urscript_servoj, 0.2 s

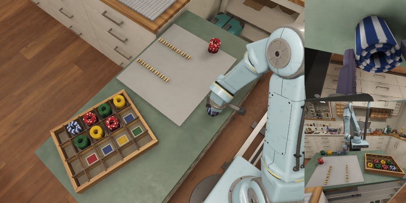R joints 44 32 13 136 -36 16 -35, 352 -197 63, 0 -1 -100, 48 -88 1, 52. Torso joints 528. Base. Camera 259 210 910, 34 -29 -89, -75 -66 -7
servoj([0.7698, 0.5670, 0.2192, 2.3777, -0.6248, 0.2771, -0.6148])
rq_move(70)
set_torso([0.528])
set_base([0.000, 0.000, 0.0000])

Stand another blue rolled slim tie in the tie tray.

servoj([0.8464, 0.4953, 0.3116, 2.3726, -0.5956, 0.3796, -0.6916])
rq_move(90)
